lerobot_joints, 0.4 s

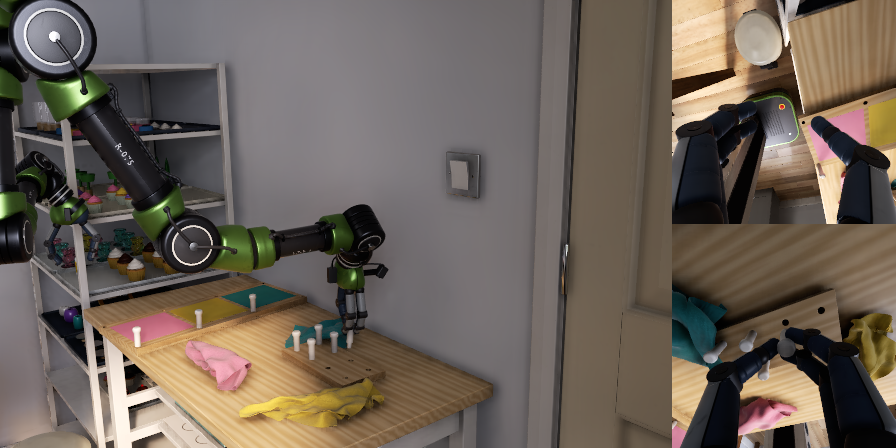R joints 11 22 70 40 -90 95, 610 -255 873, -1 0 -100, -27 -96 0, 0, tips 0 -11 144, 12 10 146, -12 2 145. L joints 65 -22 134 -139 104 -72, 242 400 961, 0 0 -100, 94 -35 0, 60, tips 0 39 145, 12 -38 146, -12 -37 146. Torso joints 710. Base. Camera -204 -1303 1383, 59 78 -21, 80 -60 -3
{"right_j1.pos": 11.3, "right_j2.pos": 22.5, "right_j3.pos": 70.1, "right_j4.pos": 39.7, "right_j5.pos": -89.6, "right_j6.pos": 95.1, "right_grip.pos": 0, "right_thumb_x.pos": 0.0, "right_thumb_y.pos": -11.2, "right_thumb_z.pos": 144.4, "right_index_x.pos": 11.5, "right_index_y.pos": 10.1, "right_index_z.pos": 146.0, "right_middle_x.pos": -11.5, "right_middle_y.pos": 2.0, "right_middle_z.pos": 145.0, "left_j1.pos": 65.4, "left_j2.pos": -22.2, "left_j3.pos": 134.5, "left_j4.pos": -138.6, "left_j5.pos": 104.2, "left_j6.pos": -72.5, "left_grip.pos": 47, "left_thumb_x.pos": 0.0, "left_thumb_y.pos": 39.1, "left_thumb_z.pos": 145.1, "left_index_x.pos": 11.5, "left_index_y.pos": -37.6, "left_index_z.pos": 146.5, "left_middle_x.pos": -11.5, "left_middle_y.pos": -37.5, "left_middle_z.pos": 146.2, "t1.pos": 709.9, "forward.pos": 0.0, "left.pos": 0.0, "turn_left.pos": 0.0}

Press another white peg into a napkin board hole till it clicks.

{"right_j1.pos": 8.8, "right_j2.pos": 20.5, "right_j3.pos": 80.3, "right_j4.pos": 39.8, "right_j5.pos": -95.0, "right_j6.pos": 101.5, "right_grip.pos": 0, "right_thumb_x.pos": 0.0, "right_thumb_y.pos": -9.2, "right_thumb_z.pos": 143.4, "right_index_x.pos": 11.5, "right_index_y.pos": 5.1, "right_index_z.pos": 144.0, "right_middle_x.pos": -11.5, "right_middle_y.pos": 4.0, "right_middle_z.pos": 146.0, "left_j1.pos": 65.4, "left_j2.pos": -22.2, "left_j3.pos": 134.5, "left_j4.pos": -138.6, "left_j5.pos": 104.2, "left_j6.pos": -72.5, "left_grip.pos": 48, "left_thumb_x.pos": 0.0, "left_thumb_y.pos": 39.4, "left_thumb_z.pos": 145.1, "left_index_x.pos": 11.5, "left_index_y.pos": -38.0, "left_index_z.pos": 146.5, "left_middle_x.pos": -11.5, "left_middle_y.pos": -37.1, "left_middle_z.pos": 146.2, "t1.pos": 709.8, "forward.pos": 0.0, "left.pos": 0.0, "turn_left.pos": 0.0}
